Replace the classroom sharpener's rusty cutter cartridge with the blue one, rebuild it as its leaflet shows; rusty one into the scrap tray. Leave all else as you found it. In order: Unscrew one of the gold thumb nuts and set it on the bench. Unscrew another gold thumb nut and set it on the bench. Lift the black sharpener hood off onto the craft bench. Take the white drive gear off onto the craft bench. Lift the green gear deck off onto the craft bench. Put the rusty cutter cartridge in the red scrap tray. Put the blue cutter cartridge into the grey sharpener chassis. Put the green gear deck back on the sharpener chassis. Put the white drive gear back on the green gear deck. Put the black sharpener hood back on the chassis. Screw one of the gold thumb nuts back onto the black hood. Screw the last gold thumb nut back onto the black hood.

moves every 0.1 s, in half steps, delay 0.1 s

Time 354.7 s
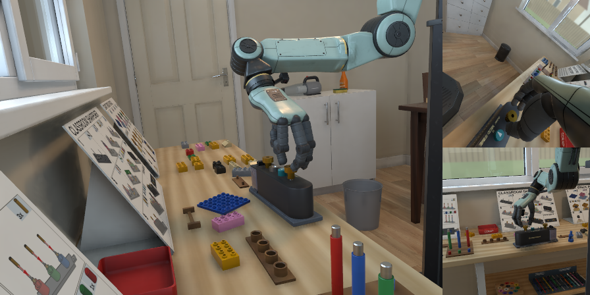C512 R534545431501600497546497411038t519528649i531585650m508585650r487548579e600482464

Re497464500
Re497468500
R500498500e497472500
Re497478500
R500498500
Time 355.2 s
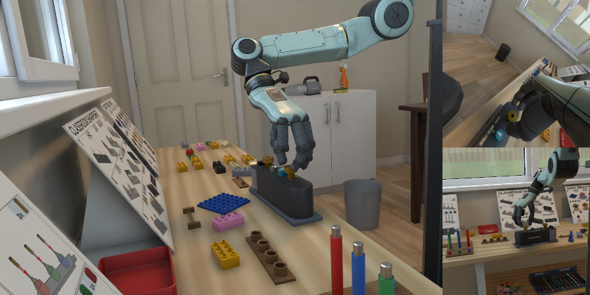C512 R534545431501600497546497411038t519528649i531585650m508585650r487548579e599472464

hold
hold
hold
hold
R500500500500516500500
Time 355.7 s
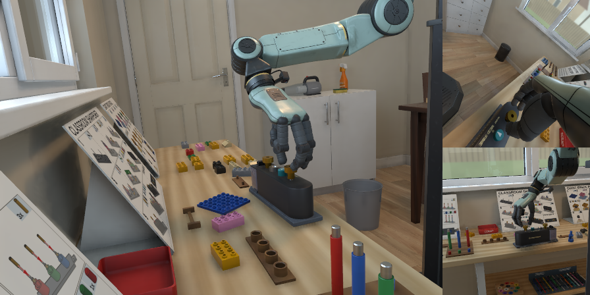C512 R534545431500600497546498411038t519528649i531585650m508585650r487548579e599470464

R500500500500534500500
R501498501500552500500
R500498500500568500500
R501500499500576500500
R501500499500576503500
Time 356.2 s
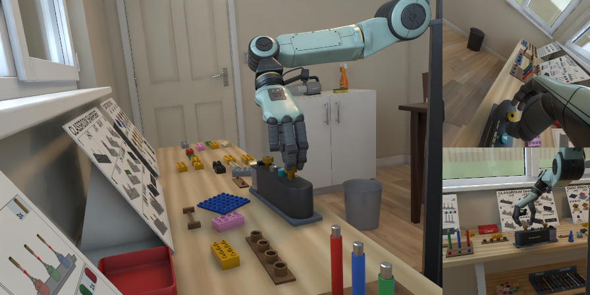C512 R533545430500600498502498400038t519528649i531585650m508585650r487548579e610474466

R500500500500576503500
R500500500499574501500
R500500500500568503500
R500500500500562503500
R500498500501556501500
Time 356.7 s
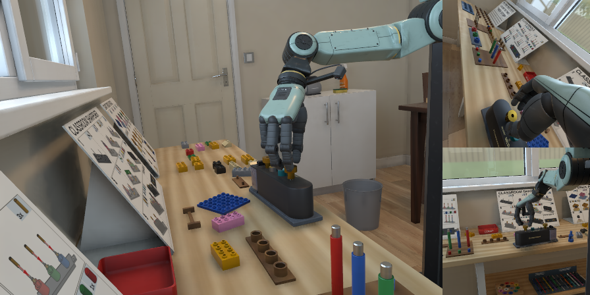C512 R533545430499600498438498421038t519528649i531585650m508585650r487548579e631477467

R501498499501550501500
R500500500500546503500
R500500500500546503500
R500500500500544500500
R499500499500544500500
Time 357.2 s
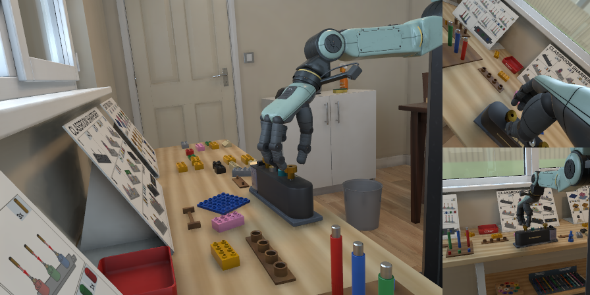C512 R533545430498600499409498458038t519528649i531585650m508585650r487548579e641476469

R499500499501544501500
R501500499501544501500
R501500499500544500500
R500500500500544500500
R500500500500546500500
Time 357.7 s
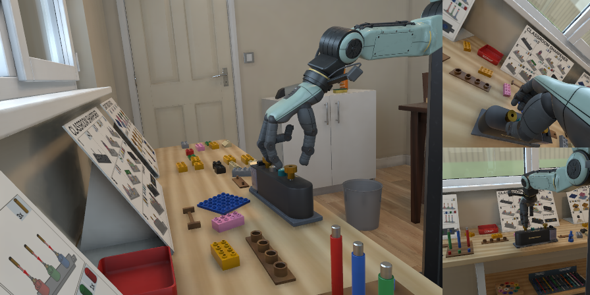C512 R533545430498600500400498499038t519528649i531585650m508585650r487548579e641476471

R499500499500552500500
R499500499501556499500
R500500500501560499500
R500500500500566500500
R500500497500572500500
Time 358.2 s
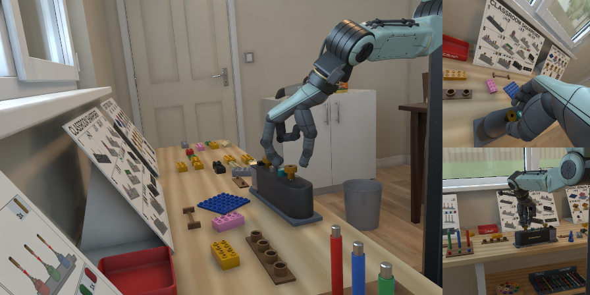C512 R533545431498600502413497550038t519528649i531585650m508585650r487548579e634477468

R500500497500574497500
R499502499500576497500
R500502500500576497500
R500500500501576496500
R500500500500576497500
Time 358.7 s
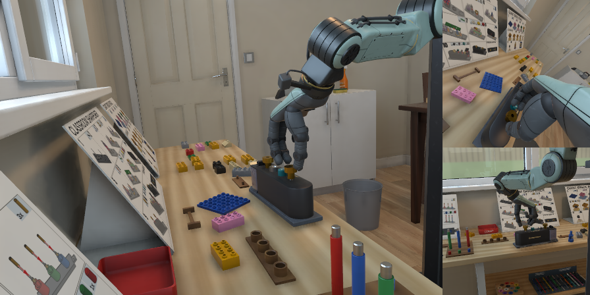C512 R533545431498600502467497594038t519528649i531585650m508585650r487548579e618475455

R500500500500576497500
R500500500499576496500
R499498499499566496500
R500498500500552497500
R500504500500534497500
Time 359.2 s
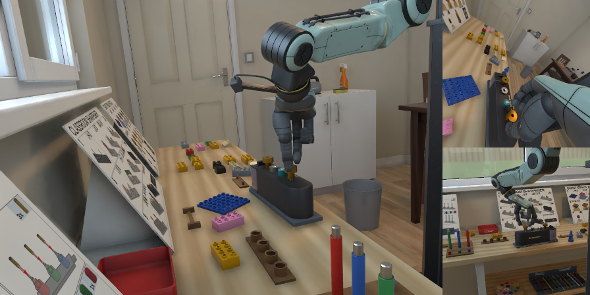C512 R533545431501600503533497594038t519528649i531585650m508585650r487548579e599468445

R500512497
R499516496499502499500
R499516499
R500510500
R500504500
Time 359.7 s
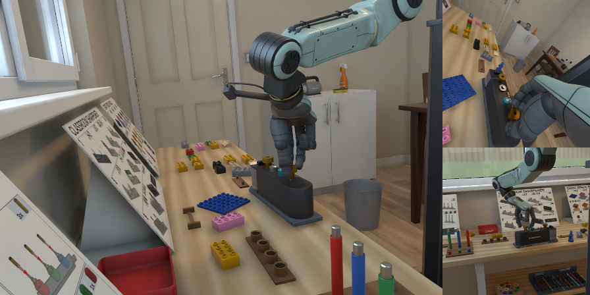C512 R533548431502600502543497590038t519528649i531585650m508585650r487548579e593465443

hold
hold
Rt500503500i500498500m500499500
Rt500506500i500495500m500495500
Rt500506500
Rt500505500i500495500m500495500
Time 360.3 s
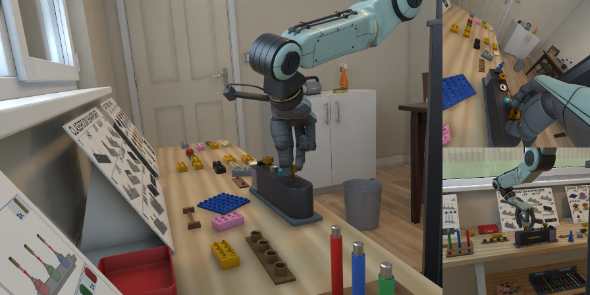C512 R533549431502600502543497590031t520532649i531582650m508582650r487548579e593465443

Rt500505500i500495500m500495500
Rt500505500i500495500m500495500
Rt500500499i500498500m500495500
Rt500507498i499496499m500497499
Rt502522493i498490497m500492496r500500497
Rt504535487i498484494m499486493r500500496
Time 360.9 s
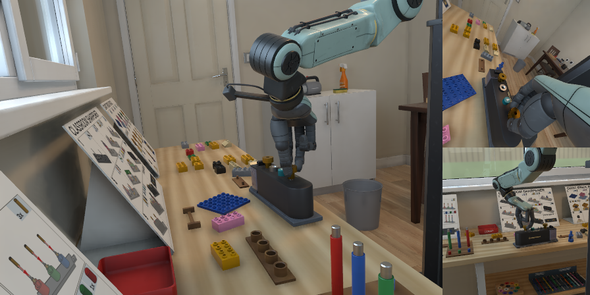C512 R533549431502600502543497590021t520536649i531577650m508576650r487548579e593465443

Rt504537484i498482493m499484492
Ri497481494m500483493r500500497
Rt504535485i497482494r500500497
Rr500500497
Rm499483492r500501497
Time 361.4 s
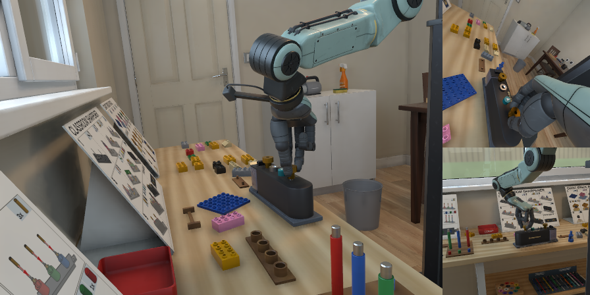C512 R533549431502600502543497590017t520539648i531575650m508575649r487548573e593465443

hold
R497496503r500501497
R497494503
R497494503r500501498
hold
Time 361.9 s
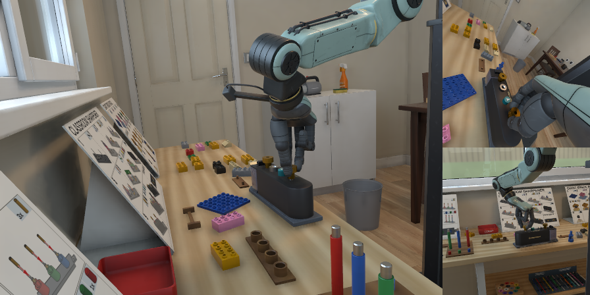C512 R533549431502600502543497590017t520539648i532575650m508575649r487550569e593465443

Rr500502499
hold
R497494503500498500500
R497494503500488500500
R497494503499476501500
R499494501500460503500
R499494501501448501500
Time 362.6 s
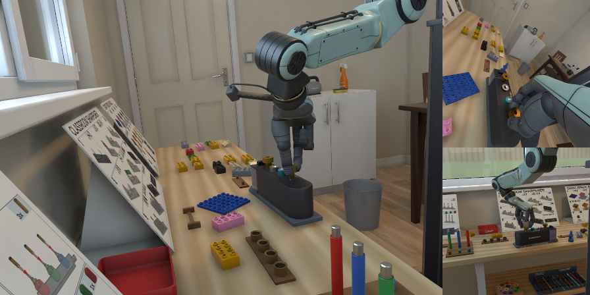C512 R533549431502600502530498595017t520539648i532575650m508575649r487552568e595466444

R500494503500442500500
R500494503499440501500
R499494501500442503500
R499494501500442503500
R497494503500442503500
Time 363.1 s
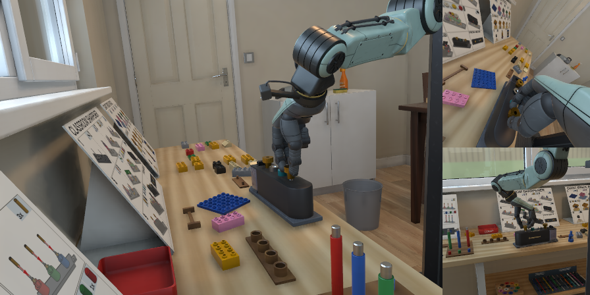C512 R533548431501600502477498597017t521539648i532575650m508575649r487552568e610472450

R497494503500442503500
R499494501500442503500
R499494501499442501500
R499494501499442501500
R499494501500440503500
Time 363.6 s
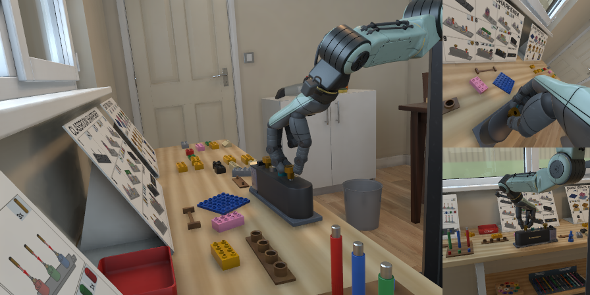C512 R533548431500600502429498571016t521539648i532575650m508574649r487552568e624476461

R499494501500440503500
R499494501499442501500
R499494501499442501500
R499494501499444501500
R499494501499448501500
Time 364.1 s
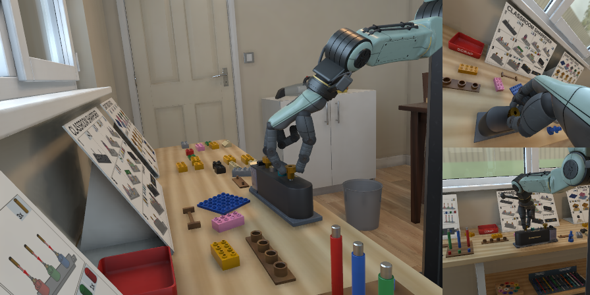C512 R533548431499600502403499523016t521539648i532575650m508574649r487552568e636477469

R500494500499450501500
R500494500499454501500
R500494500499456501500
R500496500499456501500
R500496500499458501500
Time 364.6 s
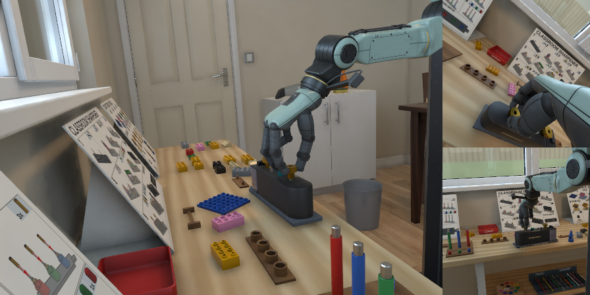C512 R533548431498600501403498478016t522539648i532575650m508574649r487552568e642476471

R500494500499458501500
R500494500499456501500t501535485m499485493
R500496500500456500500
R500496500500456500500
R500496500500450500500
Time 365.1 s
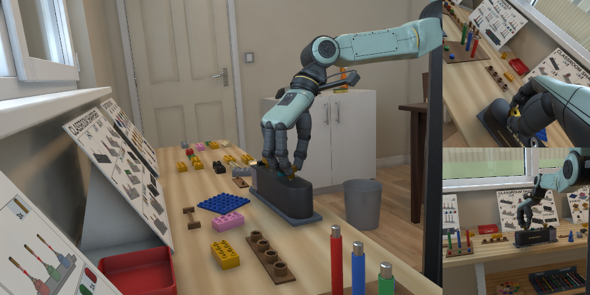C512 R533548431497600499420497440016t521539648i532575650m507574649r487552568e640476469

R500496500500446500500
R500496500500444500500
R500496500500442497500
R499496501500442497500
R499496501501442499500
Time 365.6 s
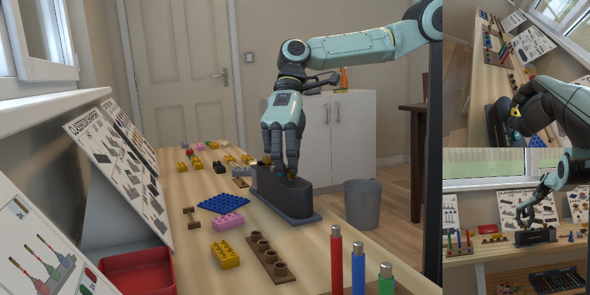C512 R533548431498600498461497408016t521539648i532575650m507574649r487552568e628476467

R500496500500442500500
R500496500500442500500
R499496501501442499500
R500496500501442499500
R500496500501442499500
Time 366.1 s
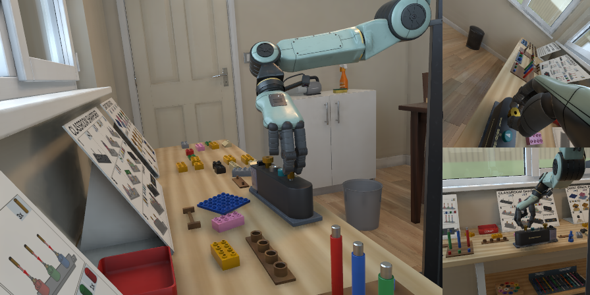C512 R533548431499600497515497401016t521539648i532575650m507574649r487552568e610474466

R500496500501442499500
R500498500501444499500t501534485i496482493
R500496500501444499500
R500496500501442499500
R500498500501442499500
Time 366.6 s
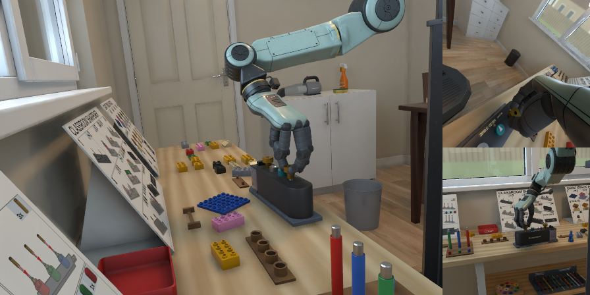C512 R533548431500600497565498424016t520539648i531575650m507574649r487552568e594468463

R500498500501452499500
R500498500501464499500
R500498500500478500500
R500500500500490500500
hold
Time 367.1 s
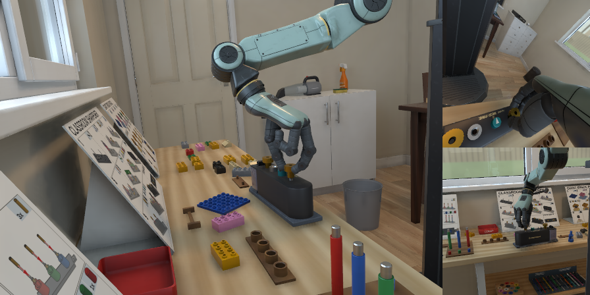C512 R533548431502600498587497451016t520540648i531575650m507575649r487552568e584463458

hold
hold
R500496500
R500492500
R500486500
R501484501
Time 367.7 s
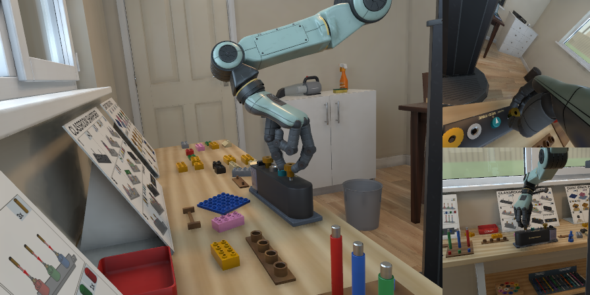C512 R533547431502600498587497451016t520540648i531575650m507575649r487552568e584463458

R501484501
R500484500
R500486500t501534486
R500490500
hold
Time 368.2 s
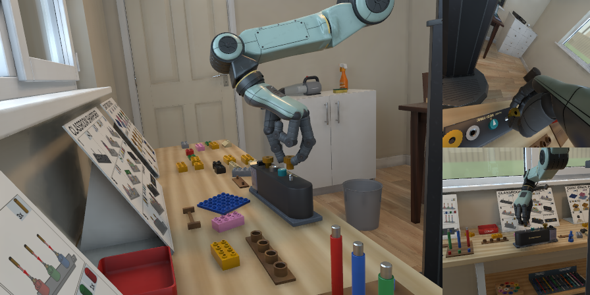C512 R533543432502600498587498451016t520540648i531575650m507575649r487552568e585464458

hold
hold
R500498494500508500500
R503498489500516500500
R503500486500524500500
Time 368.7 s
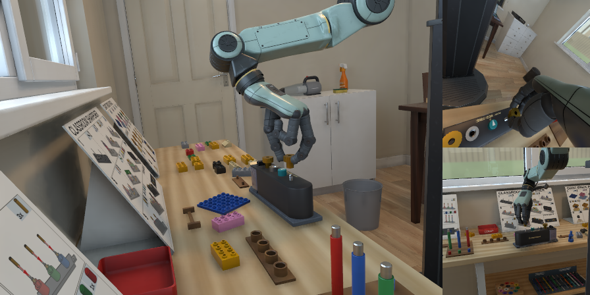C512 R533542431502600498586497449016t519539648i531575650m507575649r487552568e586464459

R503500483500532500500
R503500480500534500500
R505502479500534500500
R502502479499536501500
R503502480499536501500
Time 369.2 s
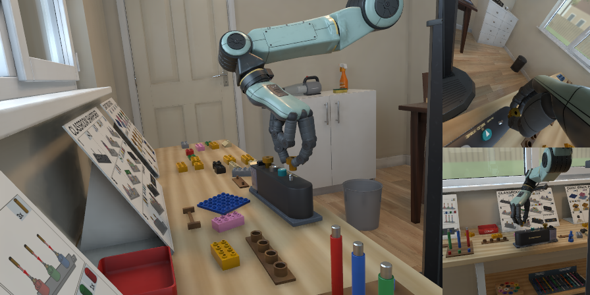C512 R534542426501600498568498427016t519539648i531575650m507575649r487552568e592467460

R503500480500534500500
R503500480500534500500
R503500480499534501500
R503500480499534501500
R503500480499534501500
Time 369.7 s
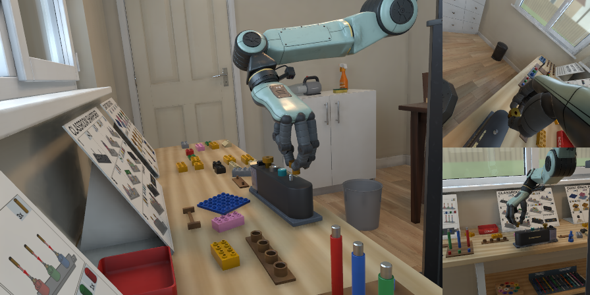C512 R534543420500600498540498408016t519539648i531575650m507575649r487552568e601471462

R503500480499534501500
R503502480500534500500
R503502480500534500500
R502500479499534501500
R505500479499534501500
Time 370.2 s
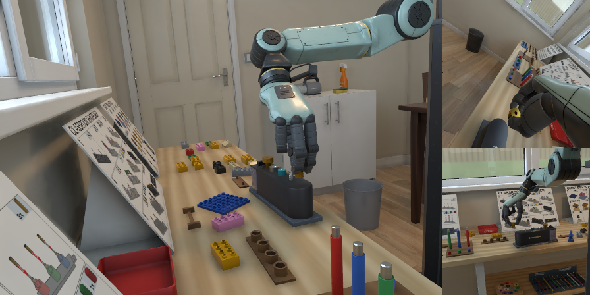C512 R535543414500600498508498400016t519539648i531575650m507575649r487552568e611474463

R505500479499534501500
R503502480499536501500
R503504480500534500500
R502508482500534500500
R500514483499534501500
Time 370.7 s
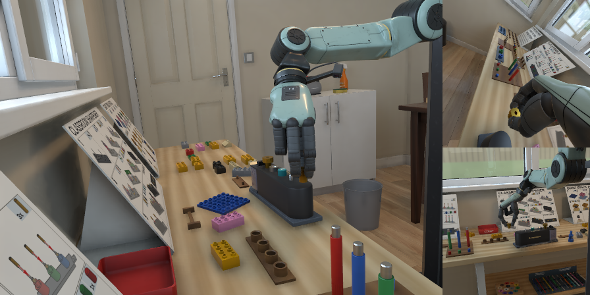C512 R535544409499600498475498403016t519539648i531575650m507575649r487552568e620476464

R502520484500534503500
R500522486501534501500
R500522486500534500500
R500524486499534501500
R499524487500534503500
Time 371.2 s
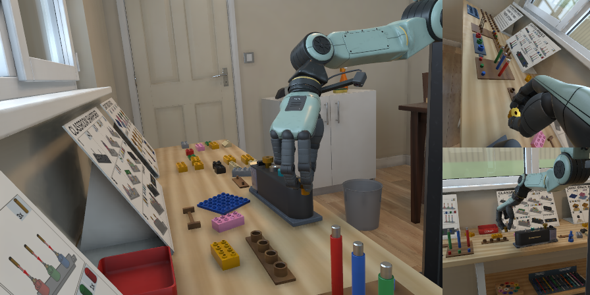C512 R535549404499600499445498417016t519539648i531575650m507575649r487552568e626476464

R500524486501534501500
R500524486500534500500
R500524486500536500500
R500524486500536500500
R500522483499534501500
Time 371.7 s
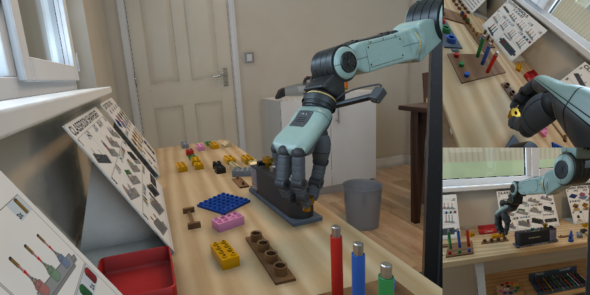C512 R535556400498600499420498440016t518540648i531575650m507575649r487552568e628476464

R499522484500534503500
R500522486501532501500
R499520487500528500500
R499520493500518500500
R500522497
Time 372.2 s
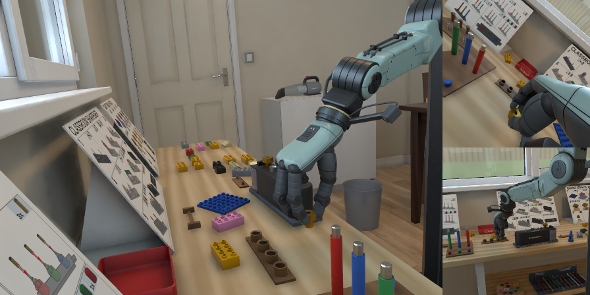C512 R534562396498600500406498467016t518540648i531575650m507575649r487552568e626476461

R501520499
R500518500t504534486i497481493
R501516501
R501512501
R500506500
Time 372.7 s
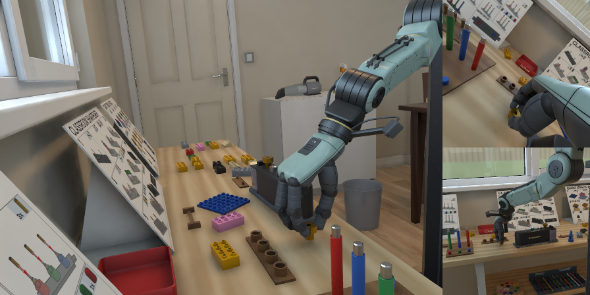C512 R534568396498600500405498470016t519539648i531574650m507575649r487552568e624476459

hold
hold
R500502500
R500504500
R500504500
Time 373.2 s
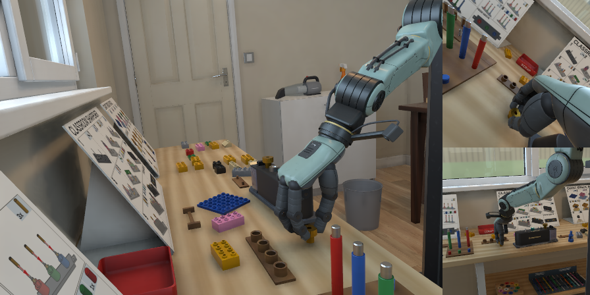C512 R534569396498600500405498469016t519539648i531574650m507575649r487552568e623476459

R500504500
hold
hold
R500502500t502526491i498486495m500488495
Rt501509498i499495499m500496499
Rt500499500i500501500m500501500
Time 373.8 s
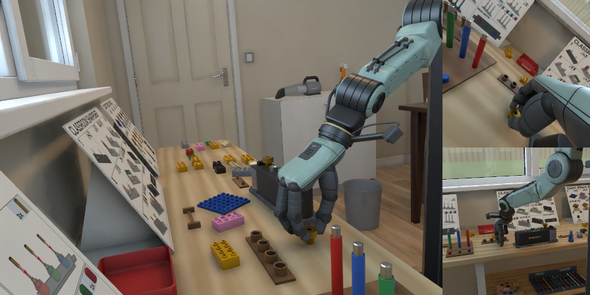C512 R534569396497600500405498469016t519539648i531574650m507575649r487552568e623476459

hold
R500504500i500501500m500501500
Rt500500499i500501500m500501500
Rt500498500i500503500m500503500
R500500500t500492500i499507500m500507500r500499503
